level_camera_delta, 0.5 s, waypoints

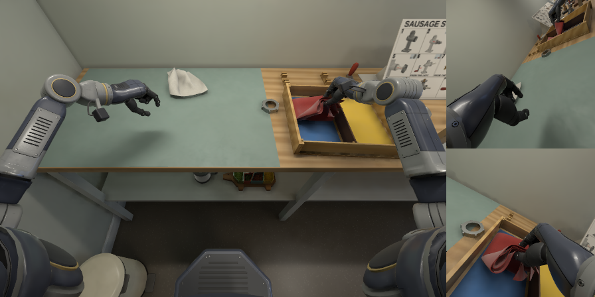R 367 460 530, -20 95 24, 5 -24 97, 0, tips 14 37 125, 17 53 126, 6 45 63, -10 43 56, -22 42 51. L -239 440 472, 25 94 25, -70 35 -62, 16, tips 15 -25 124, 15 -69 125, 6 -44 74, -10 -40 66, -22 -39 60. Base. Head 0 55. Camera 1429, 0 82 57, 100 0 0

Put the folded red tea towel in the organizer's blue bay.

R499523475483500498500t505536482i507465482m500500501r500500500l500500500 L500500500500500500501t500501500i500500500m500500501r500500501l500500499 B500500500
